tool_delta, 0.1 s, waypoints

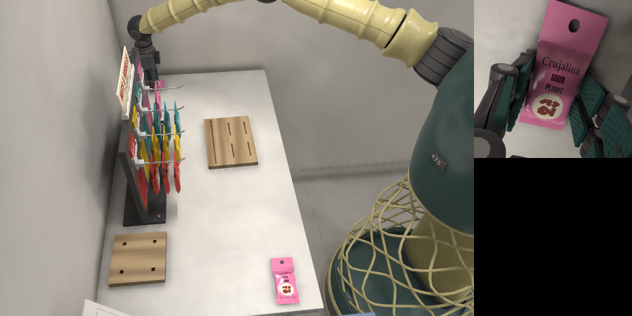R -327 930 1201, 0 100 0, -10 0 99, 47. Base. Camera 951, 0 75 66, 100 0 0

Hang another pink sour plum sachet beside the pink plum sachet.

R499499499501500500498 B500500500
